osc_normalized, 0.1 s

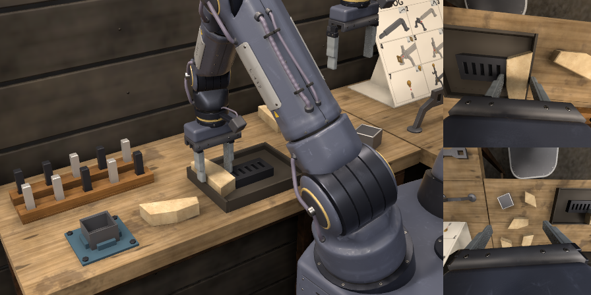R 403 -191 229, 0 0 -100, 0 100 0, 110. L 448 166 45, 0 -1 -100, 10 100 -1, 56. Base. Camera -380 748 644, 71 -52 -47, -60 -80 -3

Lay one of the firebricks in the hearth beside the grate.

[0.000, 0.000, 0.000, 0.000, 0.000, 0.000, -1.00, -0.001, -0.001, 0.015, 0.000, 0.000, 0.000, -0.02, 0.000, 0.000, 0.000]
